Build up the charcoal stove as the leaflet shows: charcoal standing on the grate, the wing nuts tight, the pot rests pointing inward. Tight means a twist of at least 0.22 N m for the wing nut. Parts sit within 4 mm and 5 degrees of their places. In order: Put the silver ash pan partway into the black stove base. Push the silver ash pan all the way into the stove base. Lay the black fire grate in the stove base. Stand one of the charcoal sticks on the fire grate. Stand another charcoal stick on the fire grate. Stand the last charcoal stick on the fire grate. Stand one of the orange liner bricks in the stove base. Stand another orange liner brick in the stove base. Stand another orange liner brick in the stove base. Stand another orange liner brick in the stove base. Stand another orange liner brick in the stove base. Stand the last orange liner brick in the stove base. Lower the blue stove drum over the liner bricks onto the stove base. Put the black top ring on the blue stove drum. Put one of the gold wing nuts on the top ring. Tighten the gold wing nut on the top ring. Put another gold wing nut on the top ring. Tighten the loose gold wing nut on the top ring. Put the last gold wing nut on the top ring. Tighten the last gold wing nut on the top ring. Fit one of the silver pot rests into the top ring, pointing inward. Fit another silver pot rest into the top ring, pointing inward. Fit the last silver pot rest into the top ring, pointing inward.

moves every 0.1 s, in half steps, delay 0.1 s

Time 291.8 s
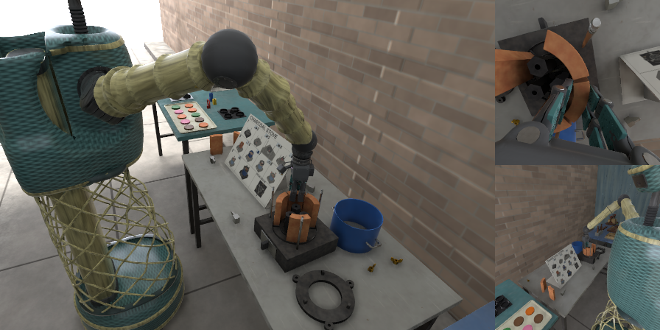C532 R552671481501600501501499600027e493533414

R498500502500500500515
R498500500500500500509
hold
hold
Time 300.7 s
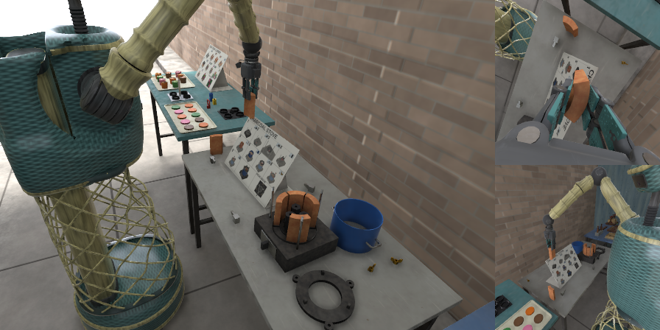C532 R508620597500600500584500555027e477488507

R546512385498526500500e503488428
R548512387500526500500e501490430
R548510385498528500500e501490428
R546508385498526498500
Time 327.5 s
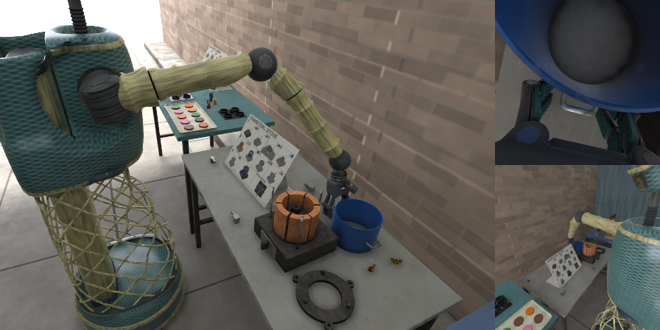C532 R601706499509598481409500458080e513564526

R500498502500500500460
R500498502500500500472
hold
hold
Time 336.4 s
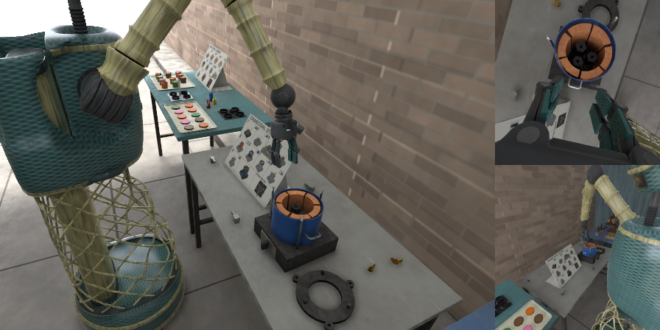C532 R539639491510597479410500456058e465486528

hold
hold
R498500500
hold
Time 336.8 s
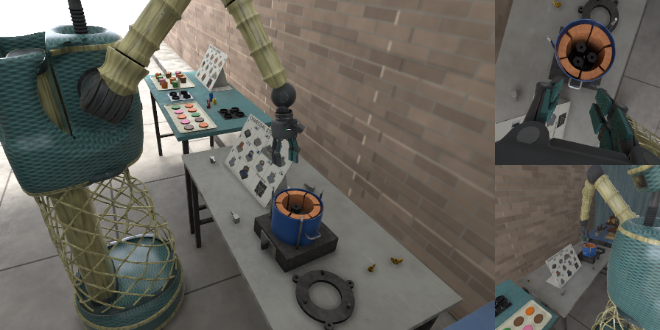C532 R539639491510597479410500456058e465487528

B500500496
B500500486
B500500472
R500500496 B500500459
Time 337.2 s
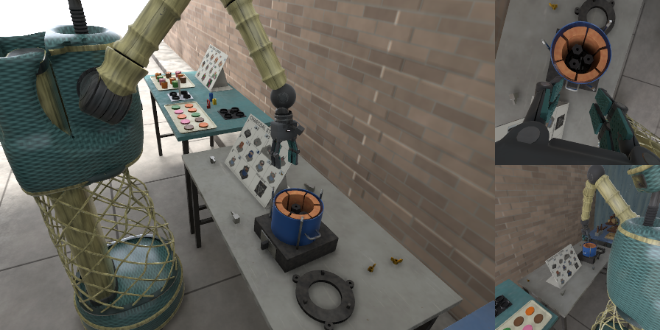C532 R538639486510597478409500458058e465487526

B500500447
R498500496 B500500437
B500500432
B500500428
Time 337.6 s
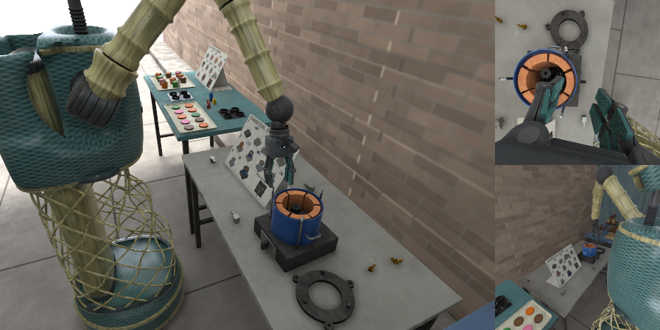C532 R527639449505597477403500477058e464487502

R498498500 B500500429
B500500431
B501500437
B501500446
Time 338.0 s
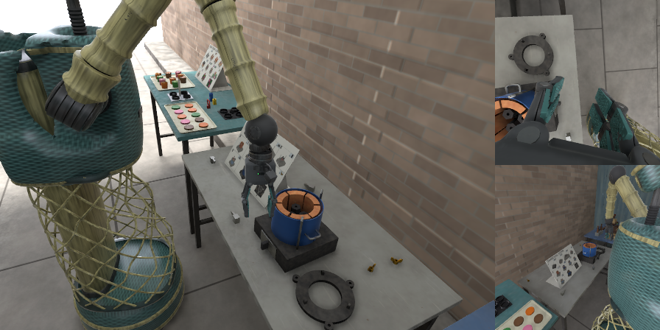C532 R511639418501597477400500495058e460486484

R502500502 B500500458
R502498504 B500500471
R502498504 B500500486
R504500506
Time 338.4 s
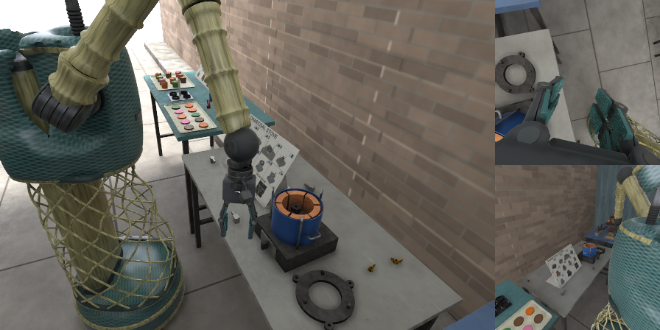C532 R499639400499597477400500507058e454486470

hold
hold
hold
R514508496502490500533
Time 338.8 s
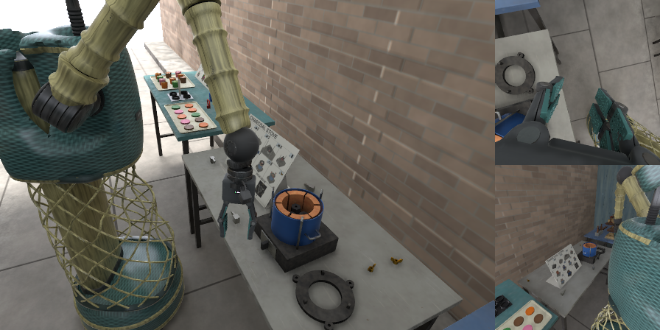C532 R499639401498597477400500507058e454487470

R534520494504478500500
R554536489504468500500
R570546485506458500500
R584554481508446502500
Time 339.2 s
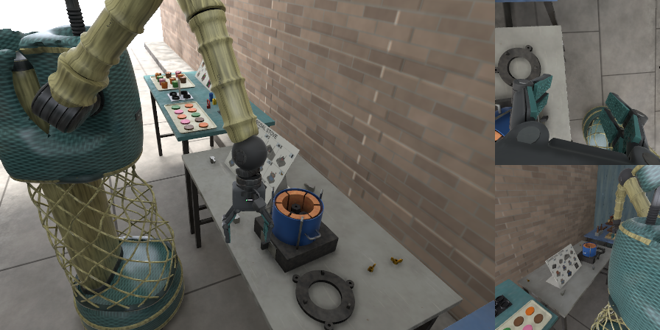C532 R510646398503598480401499483091e458491457

R594558479510440502500
R600562479510438502500
R600564475508436502500
R600564475508436502500
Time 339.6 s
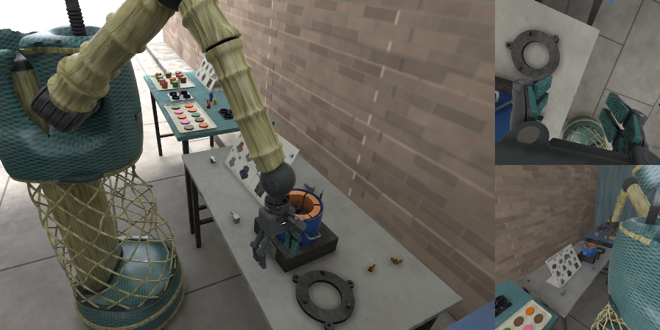C532 R529658394506599488416499446091e464500439

R598562475508438504500
R598564475508436506500
R598564479506438506500
R590558481504444504500
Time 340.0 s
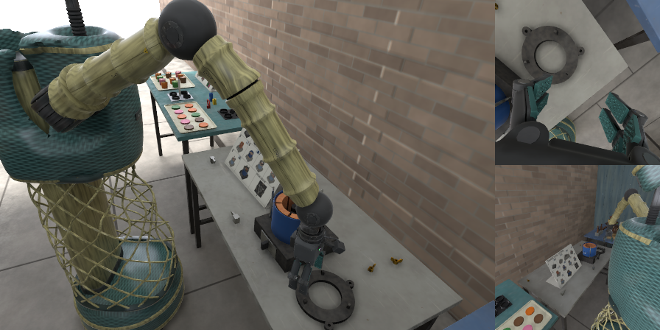C532 R550672389504600497451500413091e471521419

R578550485502450504500
R562542489502460502500
R546536491502470502500
R530528494500480500500
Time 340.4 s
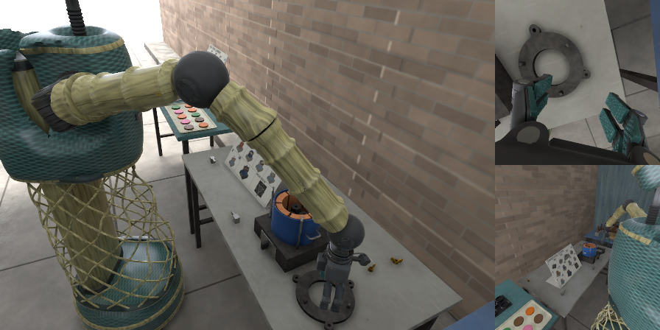C532 R566683385500600500483500401091e478543410

R518518498500490500500
R510508504500494500500
R504502504
hold
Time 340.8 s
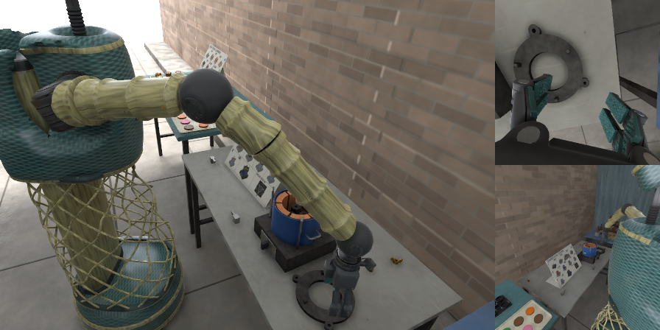C532 R570686385499600500491500400091e480552409

hold
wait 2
R498498500
R498506498
R498522498
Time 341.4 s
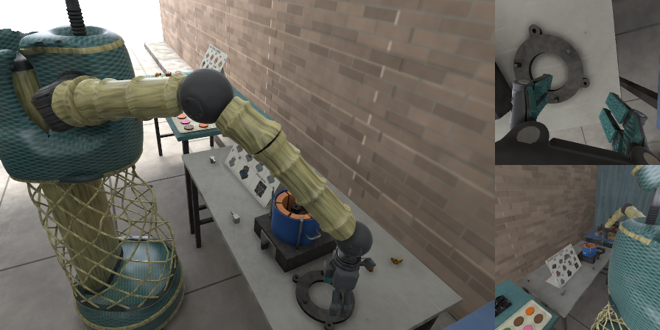C532 R570687385500600500491500400091e481552409

R498542500
R500558500500500498500
R502568500
R500570502
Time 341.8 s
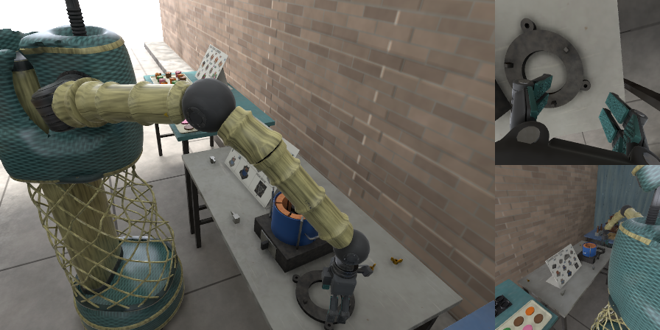C532 R570697384500600500491500400091e483562409

R498564502
R498552502
R500538502
R500526502
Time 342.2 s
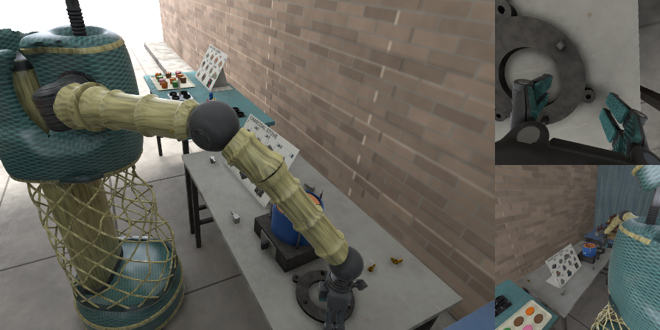C532 R569709384500600500491500400091e484570410

R498514500
R498504500
hold
R500500502498500500460
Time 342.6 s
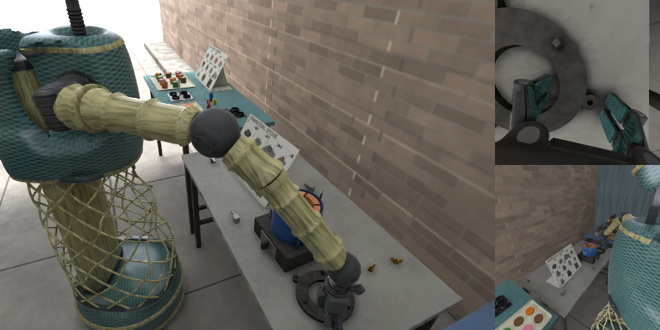C532 R569713384500600500491500400091e485573410

hold
hold
hold
hold
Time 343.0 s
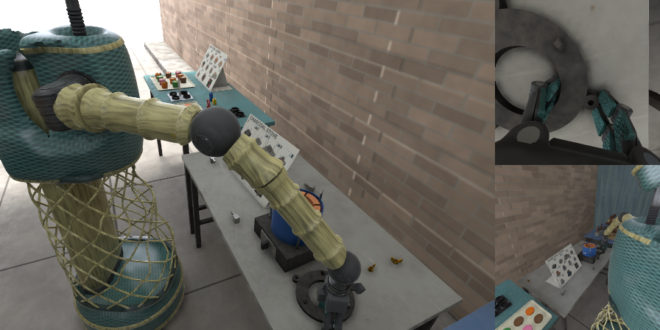C532 R569713385500600500491500400067e485573410

hold
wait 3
R500496500496500500500
R500488502492500502500
R500470506480500502500
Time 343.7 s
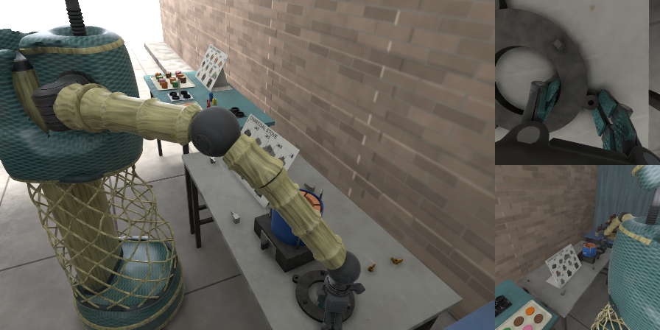C532 R569713385501600500491500400067e485573410

R502452510466500504500
R502440516462498503500
R502440518462498503500
R502446522466498506500
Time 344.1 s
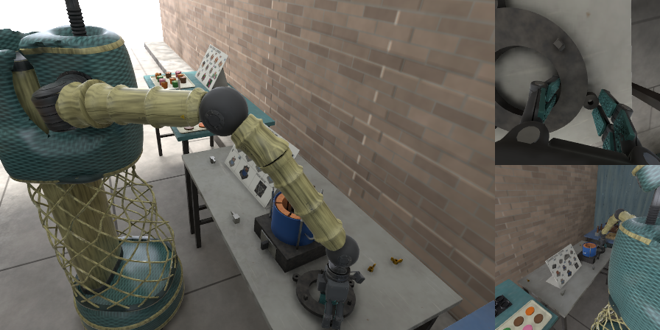C532 R569706386499598481491481402067e490564425

R504450524468498506500
R504450528466498504500
R504448530464500503500e512492616
R503450536464500503500e508502616
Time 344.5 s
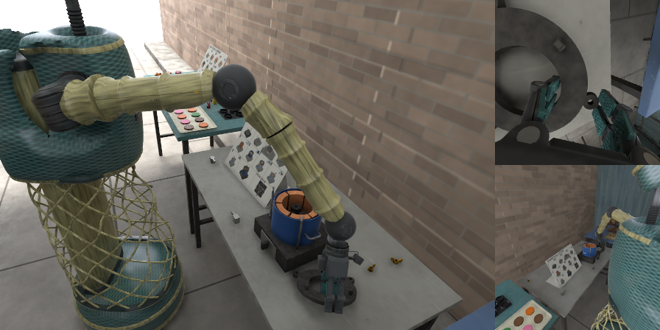C532 R570696390497591458491458410067e494558449

R503454538466500504500e504510616
R505456538466500504500
R505458538468498504500
R502468526478500502500
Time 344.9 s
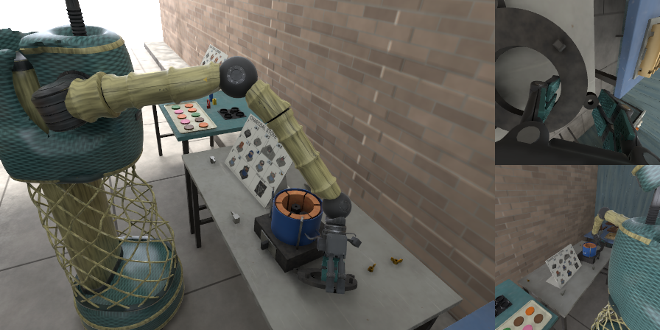C532 R571687397495577436493436424067e495560473

R500476514488500502500
R500478506
R500478504
R500474506
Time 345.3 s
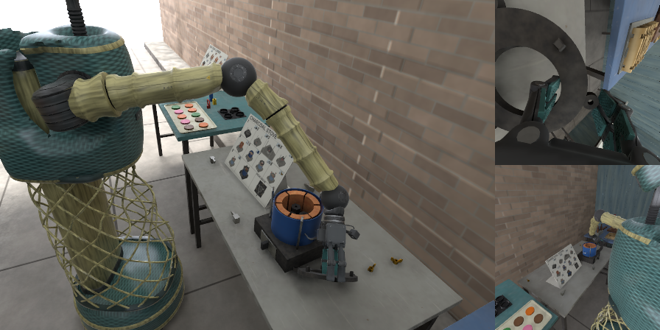C532 R571683401494568427494427432067e494563484

R498474504
R498472504
R500476502506500498500
hold
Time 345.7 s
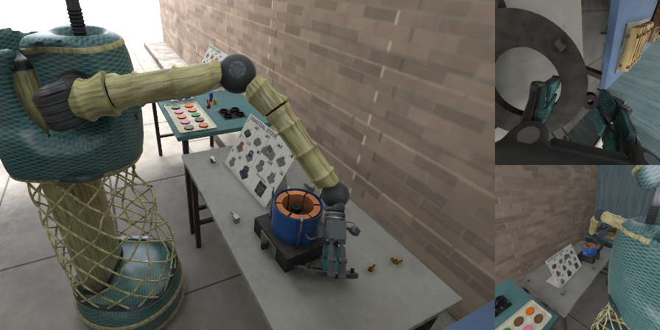C532 R571679401494568427494427432067e494559484

hold
R498492504504500500500
hold
hold
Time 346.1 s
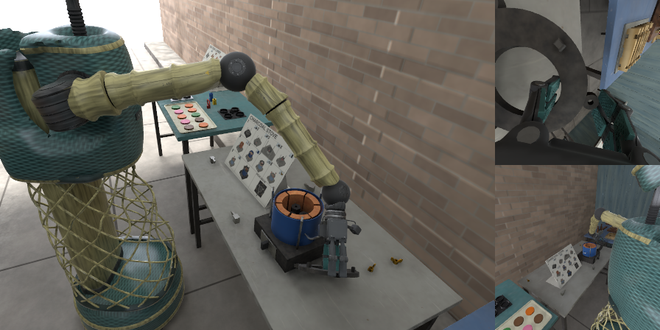C532 R571678401494569428494428431067e494559484

hold
hold
R498482504
R498472504
R498460504
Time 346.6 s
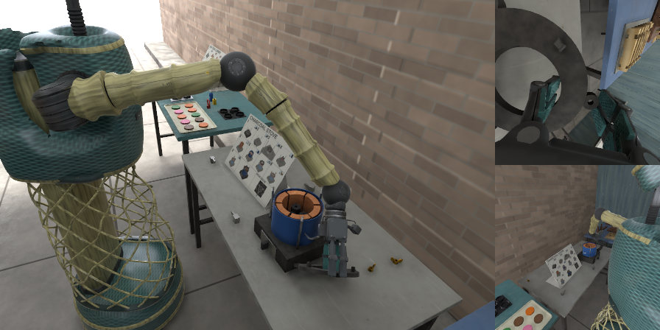C532 R571678401494569428494428431067e493558484

R496450504
R498438504
R498428504
R500414504
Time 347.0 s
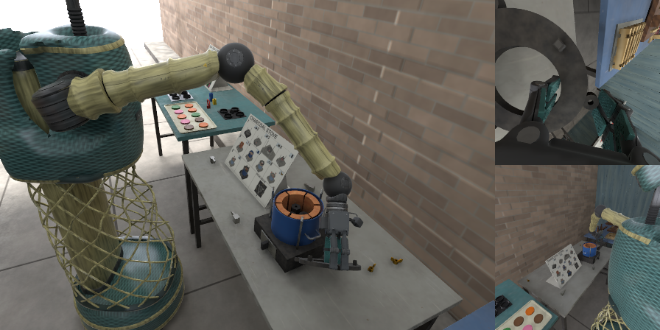C532 R571667401494569428494428431067e491549485

R500404504
R500396504
R498390504
R500390504504502498500
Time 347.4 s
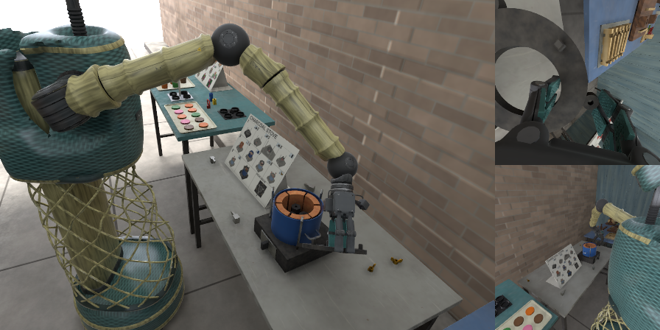C532 R571651401494569428494428431067e488538485

R500388504
R498388504
R496388510
R488402534504500498500
